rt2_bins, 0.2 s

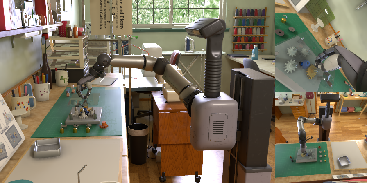R 593 -296 110, 2 -5 -100, 100 0 2, 7, tips 13 29 104, 19 48 105, 5 50 105, -8 35 47. Base. Camera 428 1219 496, -6 -97 -23, -100 6 0

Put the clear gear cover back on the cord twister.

0 128 128 124 127 128 127 255 128 128 128 128 128 128 128 128 128 128 128 128 128 128 128
